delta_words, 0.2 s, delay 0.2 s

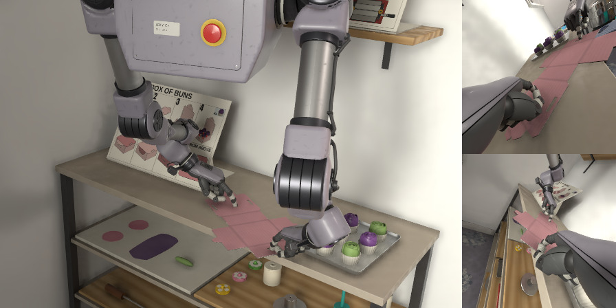R 176 766 1228, -7 98 18, -39 -19 90, 0, tips 33 78 94, 26 109 122, 5 40 64, -11 38 58, -27 36 55. L -14 766 1541, 19 98 -2, -98 19 11, 0, tips 33 -78 95, 26 -109 122, 5 -40 63, -11 -38 58, -27 -36 55. Base. Camera 764, 2 36 93, 100 -4 0

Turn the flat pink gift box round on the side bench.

R left 15 down 3 away 2 tipnear 1t500501500i499494502m500500500r500500500l500500501 L right 21 down 3 away 15 tipleft 1t500500501i500500500m500500500r500500500l500500500 B500500500
